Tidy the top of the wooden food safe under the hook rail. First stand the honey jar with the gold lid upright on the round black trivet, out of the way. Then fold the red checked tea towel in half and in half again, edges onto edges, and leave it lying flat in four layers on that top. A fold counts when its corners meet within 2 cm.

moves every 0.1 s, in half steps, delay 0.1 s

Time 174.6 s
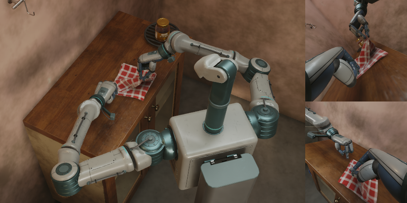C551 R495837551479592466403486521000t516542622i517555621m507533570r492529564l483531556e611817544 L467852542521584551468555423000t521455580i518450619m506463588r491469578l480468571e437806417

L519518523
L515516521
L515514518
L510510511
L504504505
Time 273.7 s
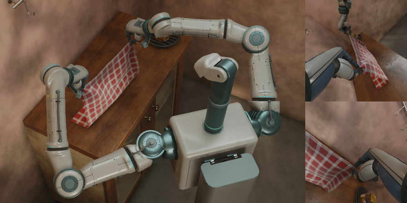C551 R485802569489597520420479556000t517542621i521556621m505530575r492526570l482529563e596759530 L440801506493599514450509414000t515460623i517446621m507467571r492471564l483469556e439805412

R522528483495500492500 L519528484497500493500
R521528485495500492500e513504501 L521526485
R523528486497500493500 L521524485498502496500
R523528486497500493500 L520522486497502493500
R520524486497502493500 L519520488497500493500e514500480
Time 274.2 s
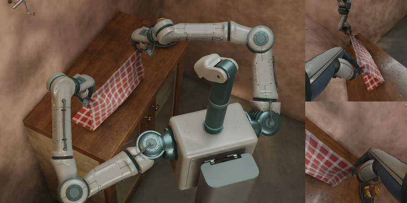C551 R491810565496598517419486557000t517542621i521556621m505530575r492526570l482529563e600759530 L446809502498599511450509414000t515460623i517446621m507467571r492471564l483469556e443808405

R518524485497502493500e509502501 L516522489496500495500
R520522486497500493500 L514520488e513502482
R520522486497500493500 L516518489498500496500
R519518488497500493500 L515516490498500496500
R516518489497500493500 L512516491498502496500
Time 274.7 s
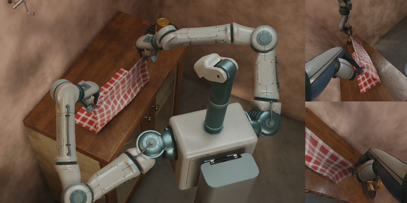C551 R497816561501599515419493558000t517542621i521556621m505530575r492526570l482529563e603759530 L451814498502600509450509414000t515460623i517446621m507467571r492471564l483469556e447809400

R513516489 L511514493
R511514493498500496500 L511512493499500497500
R508508495
hold
hold
